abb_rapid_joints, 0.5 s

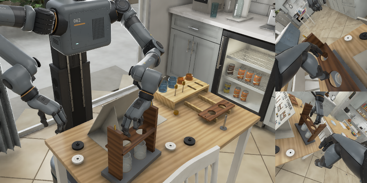R joints 86 118 -110 129 109 -29 -27, 440 -377 292, 0 0 -100, 78 62 0, 41, tips 17 18 124, 26 75 125, 6 76 125, -15 76 121. L joints 51 18 -51 82 63 -67 -25, 573 -89 218, 2 6 -100, -14 99 5, 71, tips 17 -3 124, 28 -90 125, 6 -91 125, -13 -40 66. Torso joints 734. Base. Camera 1259 -703 937, -64 58 -51, 66 75 3
T_ROB_R: MoveAbsJ [86.4,118.4,-109.8,129.4,109.5,-29.0,-27.2], vmax, fine, tool0;
T_ROB_R: g_MoveTo 41.3;
T_ROB_R: Set_thumb [17.0,17.7,123.7];
T_ROB_R: Set_index [26.1,75.4,124.6];
T_ROB_R: Set_middle [5.6,75.7,124.8];
T_ROB_R: Set_ring [-15.2,76.0,120.9];
T_ROB_L: MoveAbsJ [50.7,18.5,-50.6,82.4,63.3,-66.8,-25.2], vmax, fine, tool0;
T_ROB_L: g_MoveTo 71.0;
T_ROB_L: Set_thumb [16.6,-2.9,123.5];
T_ROB_L: Set_index [27.5,-90.2,124.7];
T_ROB_L: Set_middle [5.6,-90.6,125.0];
T_ROB_L: Set_ring [-13.1,-40.1,66.2];
Set_torso [734.3];
Set_base [0.0,0.0,0.0];

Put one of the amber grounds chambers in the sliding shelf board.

T_ROB_R: g_MoveTo 41.8;
T_ROB_R: Set_thumb [17.1,17.6,123.5];
T_ROB_R: Set_index [25.9,75.3,124.6];
T_ROB_R: Set_ring [-15.1,76.2,120.9];
T_ROB_L: MoveAbsJ [51.4,18.8,-50.2,83.1,63.6,-67.8,-24.6], vmax, fine, tool0;
T_ROB_L: g_MoveTo 62.6;
T_ROB_L: Set_thumb [16.6,-10.0,123.5];
T_ROB_L: Set_index [27.5,-86.1,124.7];
T_ROB_L: Set_middle [5.6,-87.6,124.0];
T_ROB_L: Set_ring [-13.1,-40.1,64.2];
